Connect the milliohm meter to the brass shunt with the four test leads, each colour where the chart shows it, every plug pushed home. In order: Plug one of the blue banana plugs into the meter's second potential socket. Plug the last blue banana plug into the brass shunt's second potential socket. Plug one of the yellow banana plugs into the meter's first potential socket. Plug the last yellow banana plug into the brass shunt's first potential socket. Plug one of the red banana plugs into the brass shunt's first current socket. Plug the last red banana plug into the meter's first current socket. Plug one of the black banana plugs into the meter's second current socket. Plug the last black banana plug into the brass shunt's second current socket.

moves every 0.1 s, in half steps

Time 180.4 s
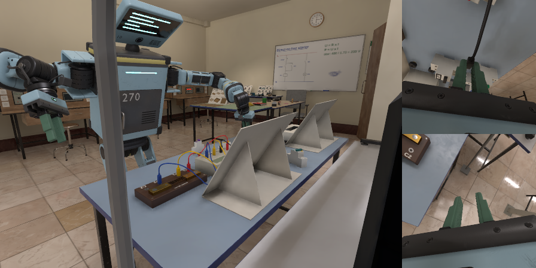C514 R403538390537586466497464407026e308488431 L568572575524592530418503557011e524497625

L491374472487494499500
L487372466487492499500
L483374459486490498500
L482378452483490499500
L477382444481490498500e511470481
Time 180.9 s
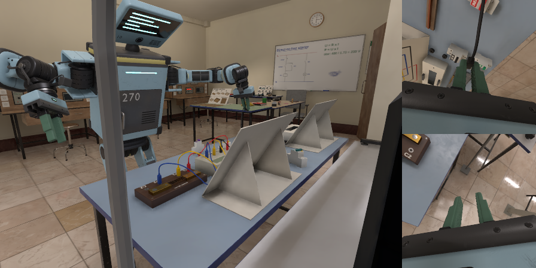C514 R403539390537586466497464407026e308488431 L565538566524595519414512550011e523491627

L473386435481490498500e516466470
L466394425481490498500e519464458
L459402411478488499500
L453418400478488501500
L450438389478488501500
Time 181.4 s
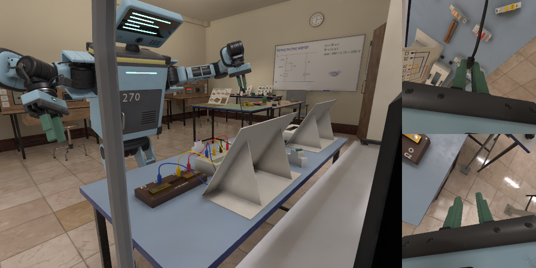C514 R403539390537586466497464407026e308489431 L555511544525597503410522537011e528481615

L444454382476488500500
L439468378476488500500e516474422
L437484377475488502500e512480420
L435496378474486504500e509486418
L433508377474486504500e506494419
